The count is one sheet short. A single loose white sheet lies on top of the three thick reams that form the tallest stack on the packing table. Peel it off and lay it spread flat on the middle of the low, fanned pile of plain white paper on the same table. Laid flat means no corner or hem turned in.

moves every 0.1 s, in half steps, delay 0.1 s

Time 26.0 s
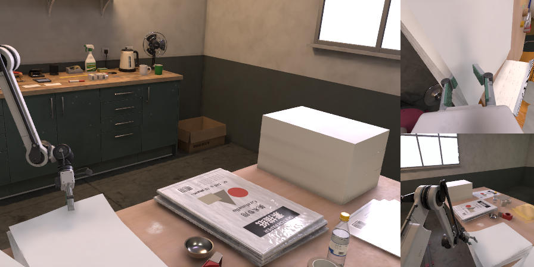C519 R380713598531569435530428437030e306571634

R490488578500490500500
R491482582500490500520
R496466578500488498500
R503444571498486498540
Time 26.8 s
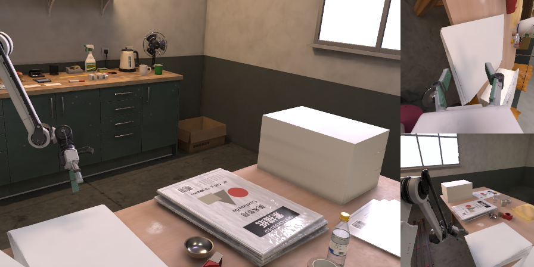C519 R381695623542567439538426444092e296559647

R519416533495486497527
R515442523495490497500
R509470512
R503488505
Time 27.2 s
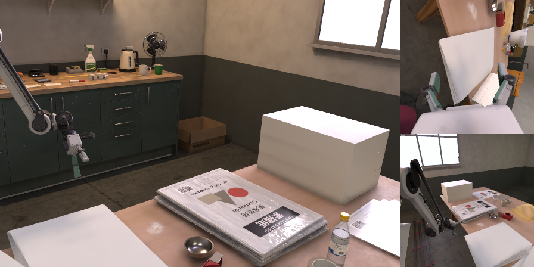C519 R384681629547565440540424449125e285549647

hold
hold
hold
hold
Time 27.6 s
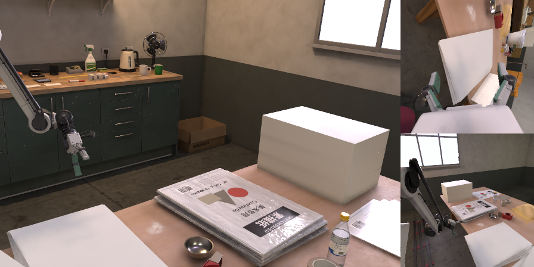C519 R384680629548564440540423450125e285548648

hold
hold
hold
hold
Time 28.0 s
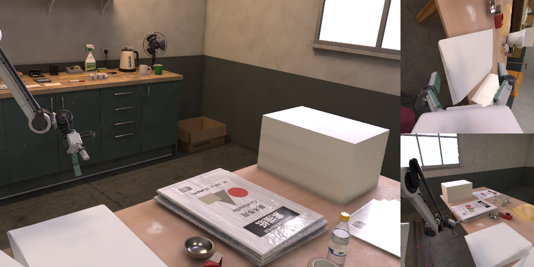C519 R384680629548564440540423450125e285548648

hold
hold
hold
hold
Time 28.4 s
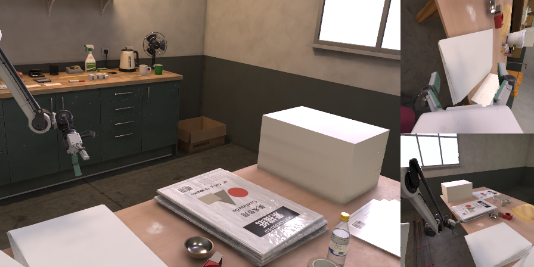C519 R384680629548564440540423450126e285548648

done
